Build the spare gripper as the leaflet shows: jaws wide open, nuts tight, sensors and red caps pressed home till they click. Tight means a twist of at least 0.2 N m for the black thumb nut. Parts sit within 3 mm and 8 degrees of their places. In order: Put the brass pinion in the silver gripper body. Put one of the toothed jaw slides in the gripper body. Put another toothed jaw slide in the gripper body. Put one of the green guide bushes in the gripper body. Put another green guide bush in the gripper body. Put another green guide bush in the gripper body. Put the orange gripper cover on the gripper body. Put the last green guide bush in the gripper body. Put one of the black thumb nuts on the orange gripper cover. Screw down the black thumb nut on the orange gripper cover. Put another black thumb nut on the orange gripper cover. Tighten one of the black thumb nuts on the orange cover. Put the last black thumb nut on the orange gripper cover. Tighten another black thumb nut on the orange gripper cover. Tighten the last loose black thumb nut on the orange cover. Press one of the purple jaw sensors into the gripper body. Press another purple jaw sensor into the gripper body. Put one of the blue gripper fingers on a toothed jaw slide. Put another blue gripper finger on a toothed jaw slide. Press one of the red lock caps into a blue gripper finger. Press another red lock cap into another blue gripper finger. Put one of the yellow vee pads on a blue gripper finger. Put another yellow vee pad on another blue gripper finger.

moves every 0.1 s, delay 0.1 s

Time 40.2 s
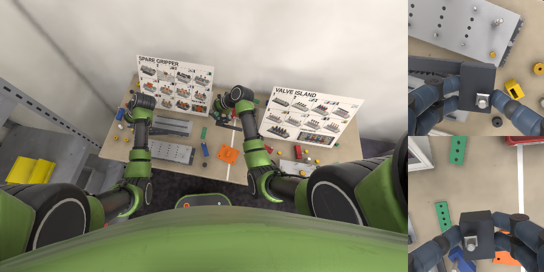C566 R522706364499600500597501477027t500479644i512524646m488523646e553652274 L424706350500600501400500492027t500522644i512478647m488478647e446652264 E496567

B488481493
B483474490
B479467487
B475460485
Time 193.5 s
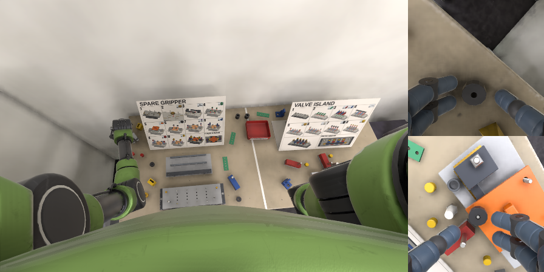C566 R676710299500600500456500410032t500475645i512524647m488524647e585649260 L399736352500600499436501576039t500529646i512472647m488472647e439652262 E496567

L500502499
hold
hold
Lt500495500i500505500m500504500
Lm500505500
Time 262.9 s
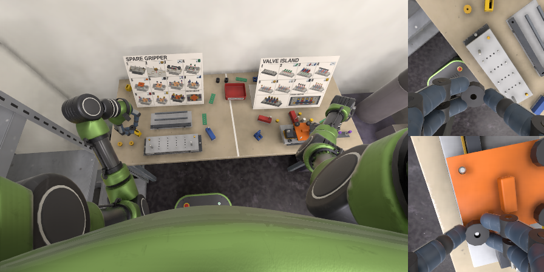C566 R647719345502599511513489598015t500482644i512513646m488516647e593635294 L430661330500600500560500580014t500516645i512485647m488485646e444654249 E496567

R498498499500570501500
R498497499500570501500
R498497500501570501500
R499498500501569501500
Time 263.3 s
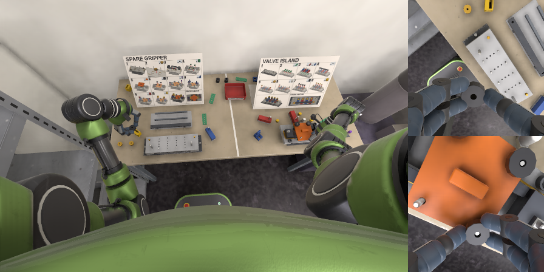C566 R647719345510599504588489547015t500483644i512514646m488516647e598634293 L430661330500600500560500580014t500516645i512485647m488485646e444654249 E496567

R499497500502569501500
R499497500502570500500
R499498500502570500500
R499497500501570500500
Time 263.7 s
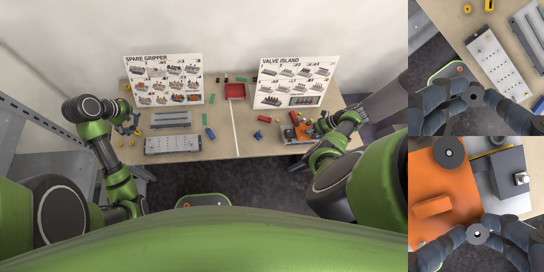C566 R647719346511599496597489477015t500483644i512514646m488516647e596637288 L430661330500600500560500580014t500516645i512485647m488485646e444654249 E496567

R500497499502570500500
R500497499502570499500
R500497499502570499500
R500497499501569499500
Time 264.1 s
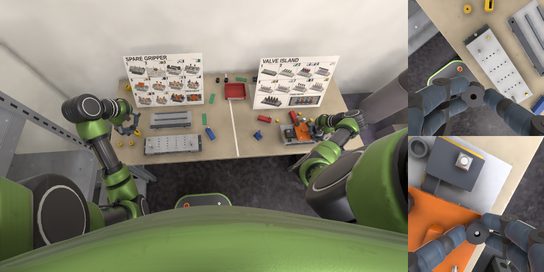C566 R647719346504599489547488413015t500483644i512513646m488515646e589643281 L430661330500600500560500580014t500516645i512485647m488485646e443654249 E496567

R500497499501569499500
R500497499501566498500t500513495i500491496m500488495
R500497499502549498500t500506498i500496499m500495498
R499497499502527498500t500499500i500501500m500501500
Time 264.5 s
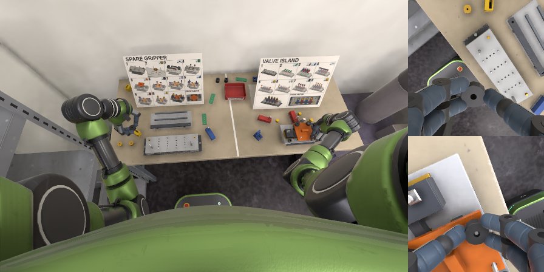C566 R647719346495599488468487406015t500482645i512513645m488515646e582647277 L430661330500600500560500580014t500516645i512485647m488485646e443654249 E496567

R498497500501494498500t500499500i500502500m500502500
R498497500500465499500t500498500i500504500m500503500
R498497500500444499500t500498500i500504500m500504500
R498498500501435500500
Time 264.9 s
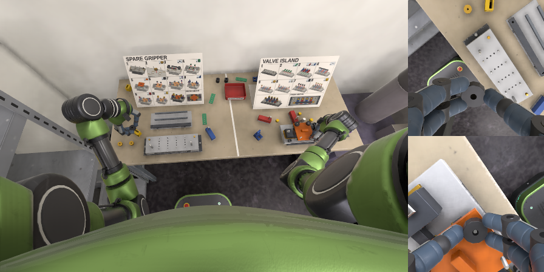C566 R648719346496599489462489408020t500479645i512516646m488517647e582647277 L430661330500600500560500580014t500516645i512485647m488485646e444654249 E496567

R499498500501446500500t500499499
R500498501502468500500i500502500m500503500
R500499500501487500500t500501500
Ri500502500
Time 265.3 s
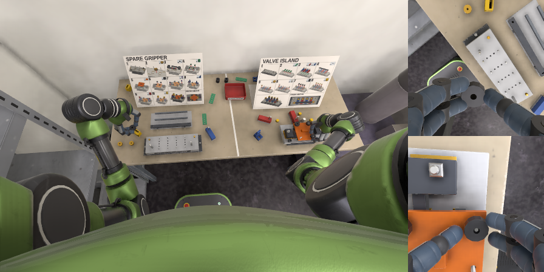C566 R647718346503599490525489404025t500477644i512519646m488521647e586645279 L430661330500600500560500580014t500516645i512485647m488485646e444654249 E496567

Rt500501501
Rt500499501i500502501
R499499498500486500500
R498499498500463500500
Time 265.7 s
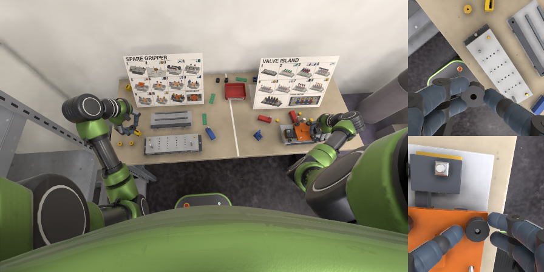C566 R647718347503599490527489404026t500478645i512520646m488522647e586645279 L430661330500600500560500580014t500516645i512485647m488485646e444654249 E496567

R498499498500444500500
R498499499500435500500
R498499499500432501500
R498498498500431501500
